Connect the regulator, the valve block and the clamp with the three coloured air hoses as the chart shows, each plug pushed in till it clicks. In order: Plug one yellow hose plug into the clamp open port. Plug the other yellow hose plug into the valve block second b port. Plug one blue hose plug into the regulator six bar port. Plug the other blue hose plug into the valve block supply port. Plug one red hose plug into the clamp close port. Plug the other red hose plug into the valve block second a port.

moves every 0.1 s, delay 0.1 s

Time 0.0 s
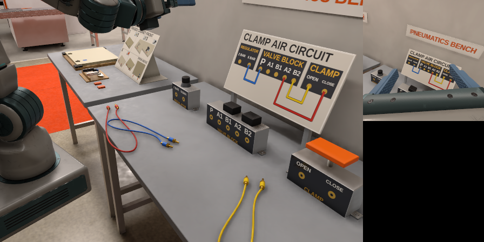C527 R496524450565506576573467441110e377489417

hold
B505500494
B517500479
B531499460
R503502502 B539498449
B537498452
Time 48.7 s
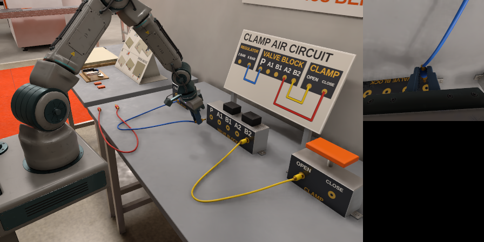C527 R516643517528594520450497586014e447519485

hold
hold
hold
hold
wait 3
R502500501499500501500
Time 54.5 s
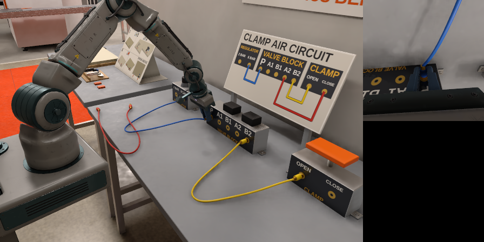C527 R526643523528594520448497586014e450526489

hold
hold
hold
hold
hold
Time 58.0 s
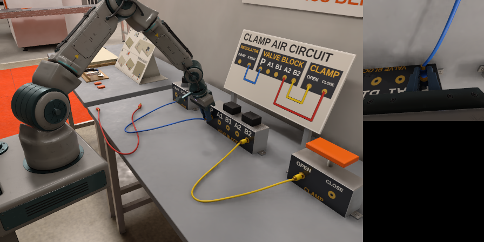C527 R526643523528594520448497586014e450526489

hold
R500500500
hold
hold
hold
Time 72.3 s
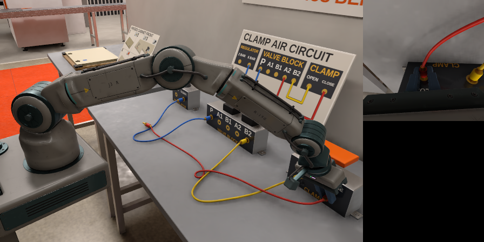C527 R599643402545588513450513586015e495553417

hold
hold
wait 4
R500499500500500500516
hold
hold
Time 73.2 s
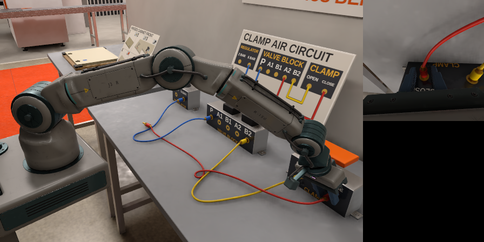C527 R599643402545588513450513586031e496554417

R497498499
R494495497
R489490497500499500500
R485486499499498500500
R478484504498496501500
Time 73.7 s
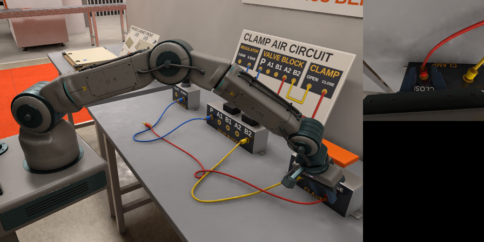C527 R596639401545588513449514585031e493547416

R471485511497494502500
R465488520496490503500
R461493529495487504500
R458497535494485505500
R457499538493484505500
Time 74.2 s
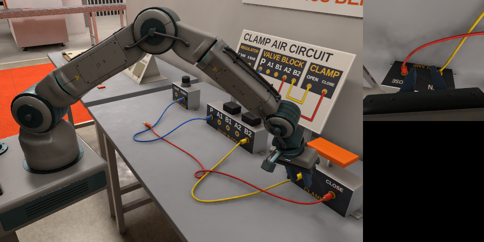C527 R578634413538591513434517573031e484530421

R456500539493483505500
R456500540493482505500
R457500540494482504500
R457500540494483503500e481480522
R457500540495483503500e481482522
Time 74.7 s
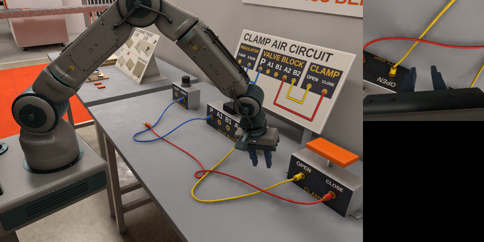C527 R556634434528595513414520547031e475518431

R457500541496483503500
R457501540496482502500
R457501540497482502500
R457500541498482502500
R458499541498482503500
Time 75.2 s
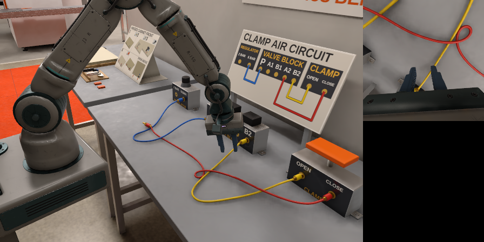C527 R536634454522597514404519520031e467511438

R457500541499482503500
R456501541499482504500
R456500540500482504500
R456500541501481505500
R457500541502481506500e491497510
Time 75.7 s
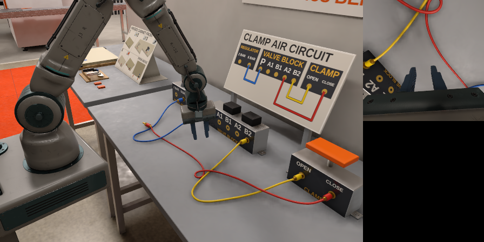C527 R512634477510598518402513484031e458506445

R457500541502481507500
R456500541502482507500
R455500540503482507500
R456500540504481508500
R457500540504481508500
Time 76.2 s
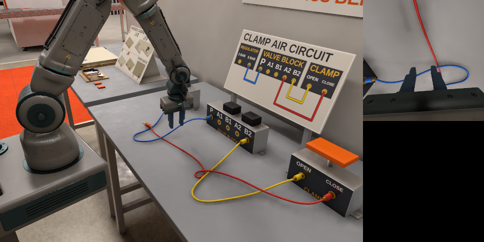C527 R490634499491597523412504453031e456506450

R458502539504482507500
R459504536504483506500
R465506531504485505500
R473507525504488504500
R481508518503492503500
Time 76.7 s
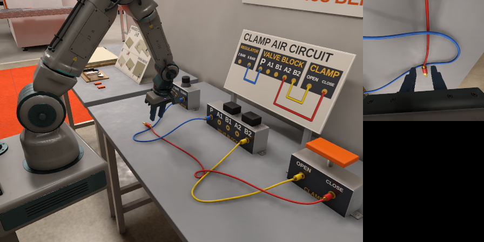C527 R471636516475594525429500430031e459510456

R487507511502495502500
R493505505501497501500
hold
R500500500
hold
hold
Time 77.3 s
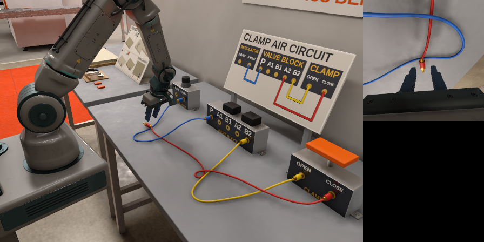C527 R467638519472593525432500427031e461512458

R499501502
R496502504
R491505509500499499500
R485509515499499498500
R482513518
R483516518499500499500e494508524
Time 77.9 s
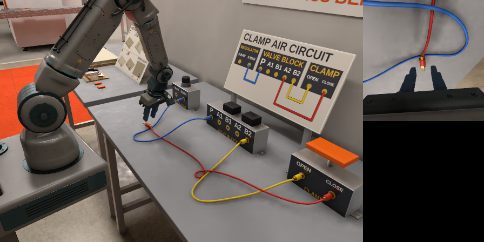C527 R463641524474593524433500426031e460514464

R488516513499500499500e496509522
R491516509
R495513505
R497509502
R499504501
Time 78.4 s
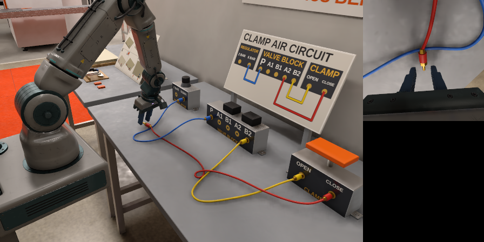C527 R458649529474594523433500426031e460519472

hold
hold
R500500500500500500469
hold
hold
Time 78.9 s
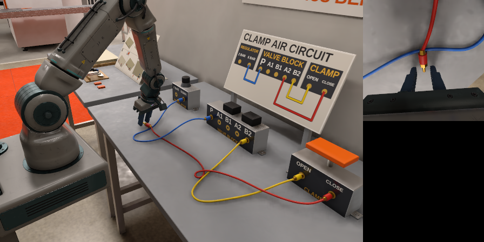C527 R458649530474594523433500426005e460519472

hold
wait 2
R502497500
R505494499500501500500
R513492498500502500500
R521493496500502500500
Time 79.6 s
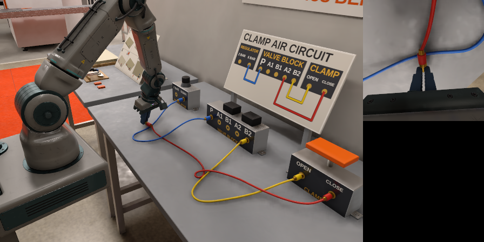C527 R459648529475594523432500427005e460518470

R530496495500503500500
R537500493500504500500
R540503491500505500500
R539505490500505500500
R536507489500505500500
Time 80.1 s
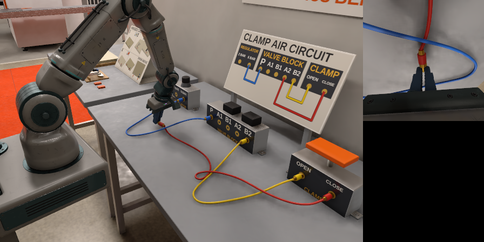C527 R476647526476594525427500431005e467521465

R534507486500505500500
R530506483500504499500
R526504481500504499500
R521503481500503500500
R519503482500503500500
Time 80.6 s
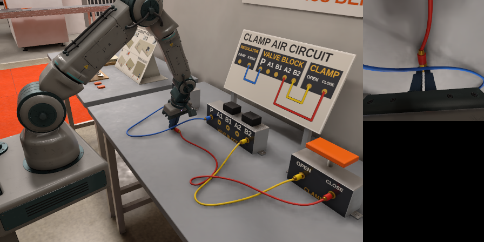C527 R491650518479594527422500437005e473524459

R515502486
R510501491500501500526
R506501496
R503501498
hold
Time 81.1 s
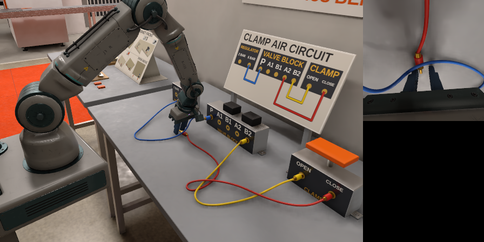C527 R497651512478594527421500439030e475525456

R501499501
R501495502
R500489502
R500481501e488487500
R502475499
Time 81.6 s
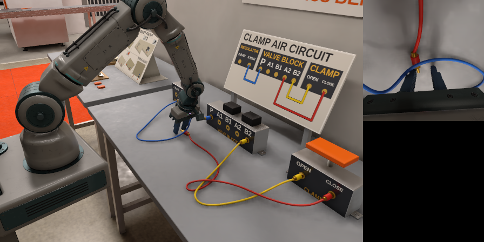C527 R497648512479594527421500439030e473522456

R507474494
R511478488
R516487482
R517493480
R514498483499501500500
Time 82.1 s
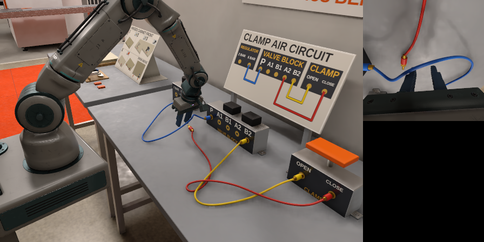C527 R501639507479594527421500439030e470517452

R509499488
R505500494
hold
hold
hold
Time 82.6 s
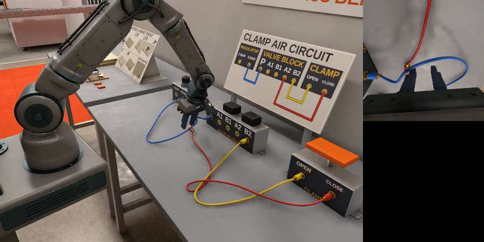C527 R505638502479594527421500439031e471518449

R496496502500501500500
R492491505500504499500
R487484511500507499500
R486479515499510499500
R494476519499513499500
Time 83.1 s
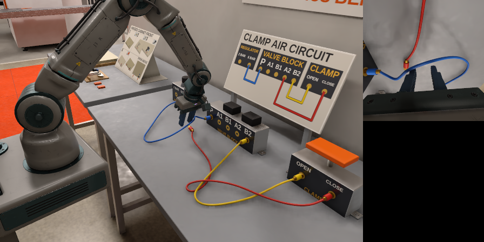C527 R502635504481594528418500443030e468514450

R503476520500515499500
R507481517500513500500
R507487511500509500500
R504493506500505500500
hold
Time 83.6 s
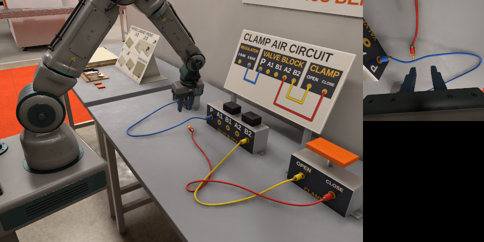C527 R503624513488595530407500463031e459509453

hold
hold
hold
R504506499501500500500
R508512498
R513521497502501501500
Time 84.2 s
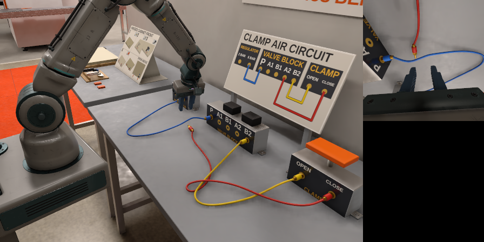C527 R504627513488594531407500464031e462511453

R515527498502502502500
R515532500503502501500
R512532503502501501500
R505531507
R499529510
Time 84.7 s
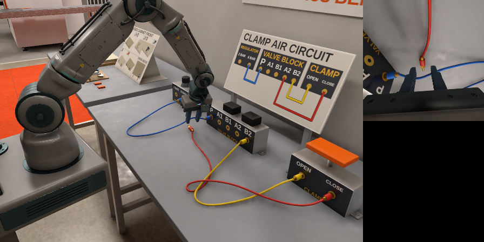C527 R510642513487593534406499466031e473522454

R496525511
R497521508
R498514505
R498509503
R499503502
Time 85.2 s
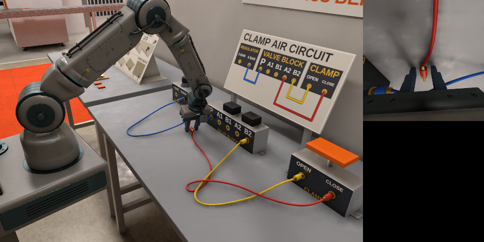C527 R509651517487593534406499466030e477528458

Re499501503
hold
R499502501501500500469
hold
hold
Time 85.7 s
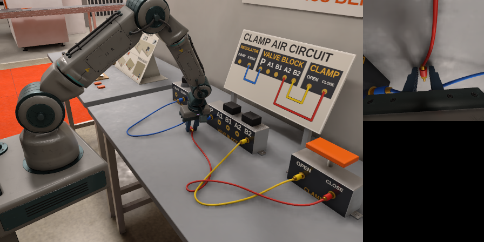C527 R509651517488593535406500467015e477528458

hold
hold
R500502502500500500500
hold
hold
hold
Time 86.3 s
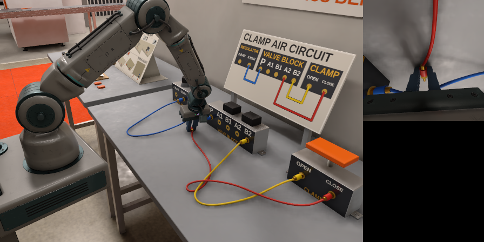C527 R509651517488593535406500466014e477528458

R502499496
R504495490
R506487482499503500500
R507481478498507500500
R508480477497512500500
R507483477496515500500
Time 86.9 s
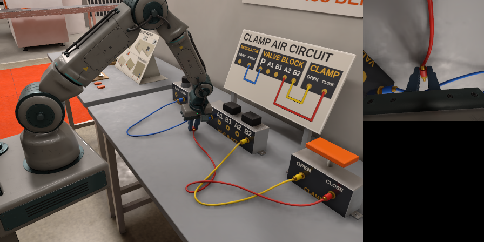C527 R511646510490593534404500473014e473522453

R507487479496518500500
R507491480496520500500
R508494480496520499500
R509495481497520499500
R511496482498520499500
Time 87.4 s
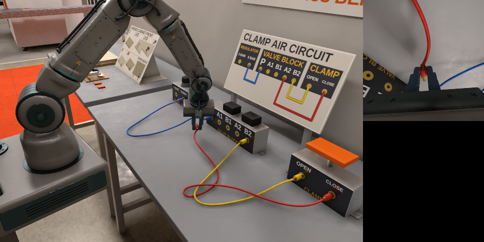C527 R515641500499595530400499502014e468516453

R513496483498521499500
R514496484498521498500
R515496485498520498500
R517497486499520498500
R518498487500520498500
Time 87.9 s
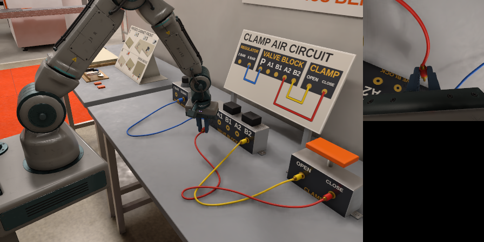C527 R521639491511596525407501537014e464513455

R519500487501520497500
R519503488501520497500
R520507489501520497500
R520509491502520497500
R519509494502519497500
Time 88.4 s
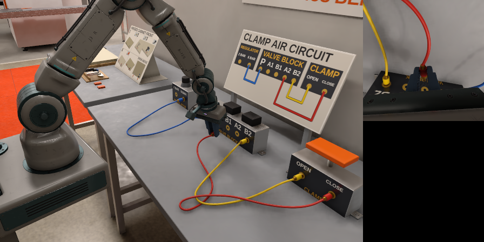C527 R532640484524595519429504570014e465516458

R517508496502518497500
R513506498502513497500
R508504498501509498500
hold
R501500500
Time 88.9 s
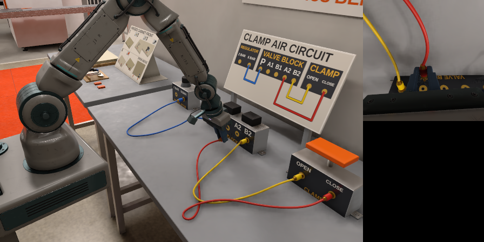C527 R539644482532594515449504586014e466519462

hold
R500500500
hold
R502499501501501500500
R505498503
R508497504e500504508
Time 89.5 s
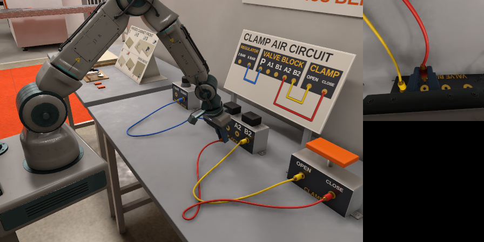C527 R539644483532593515449504586014e466519462

R511496505
R511497506500501501500
R511498506
R510499506
R509499505
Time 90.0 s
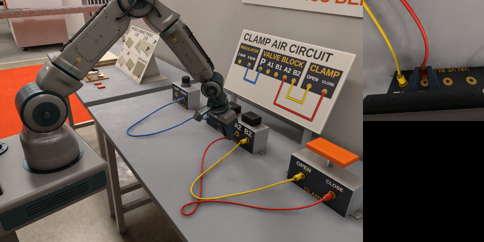C527 R544642485531594515450502587014e467521466

R509499505
R509499506
R511499507
R511498507
R512498508
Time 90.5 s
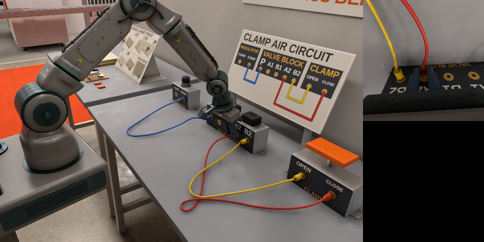C527 R547642487530594515450502587014e468525470

R514498509501500497500
R516498510
R514498509
hold
R512498508
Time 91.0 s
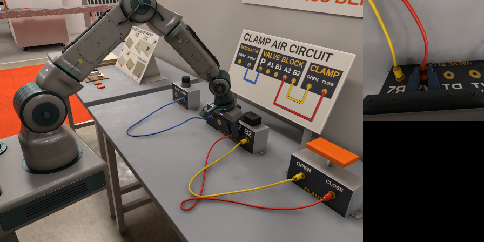C527 R548642488529595514450502586014e468526471

R507498504
R501499500
R499499498
R497499497
hold
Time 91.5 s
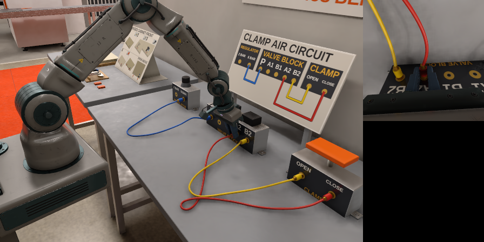C527 R548643488532594515450503586014e468524469

hold
R499499500
hold
R499499499
R499499499
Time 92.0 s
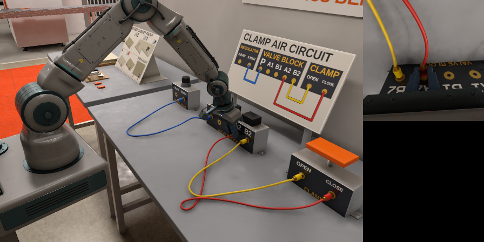C527 R548643488532593515450503587014e468524468

R500499500
hold
hold
hold
R500500499500500500516
hold
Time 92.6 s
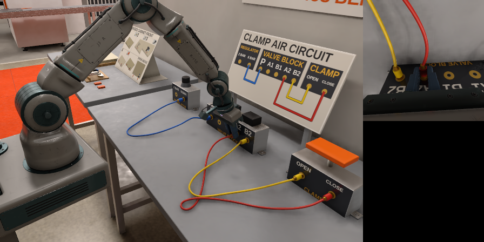C527 R548643488532594515450503586015e468524468

hold
R497497499
R493493496
R489486493
R485480491500500500540
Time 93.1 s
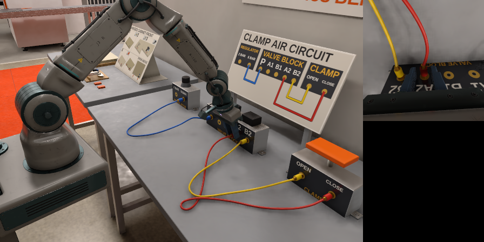C527 R547641487532594515450503586030e466521467

R481471489500500500540
R476465486500500501540
R472461482500500501539
R469460480
R470462480
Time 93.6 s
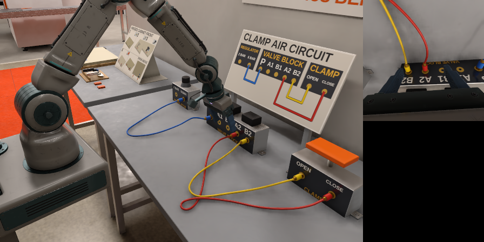C527 R535624480532594516450503586110e451506460

R474467483500501500500
R480475487
R486483491500500501500
R492491494
R498496498
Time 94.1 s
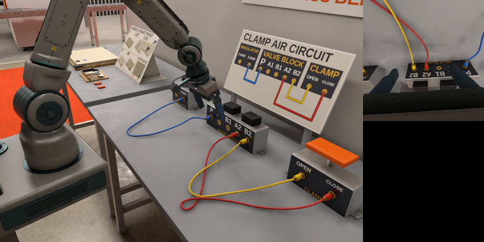C527 R524610473532594516450503586110e439498453

hold
R500500500
hold
hold
hold
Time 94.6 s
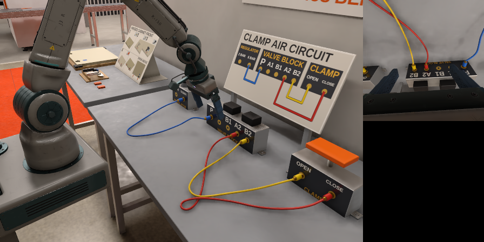C527 R524610473531594516450503586110e439497453

hold
hold
hold
hold
hold
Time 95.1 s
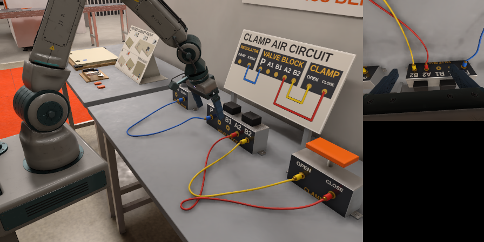C527 R524610473531594516450503586110e439497453

done
